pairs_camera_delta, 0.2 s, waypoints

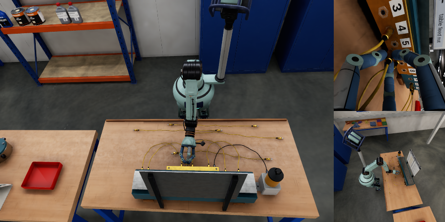R 121 305 1348, -14 95 -28, -82 -27 -50, 9, tips 0 -13 146, 11 7 146, -10 5 146. Base. Camera 1310, -10 -62 -78

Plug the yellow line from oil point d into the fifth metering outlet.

position x=+0 y=+1 z=+0 rotation rx=-1.1 ry=-0.3 rz=-0.2 grip=-9 thumb thumb_x=+0 thumb_y=+3 thumb_z=-1 index index_x=-4 index_y=-3 index_z=-2 middle middle_x=+4 middle_y=-2 middle_z=-2
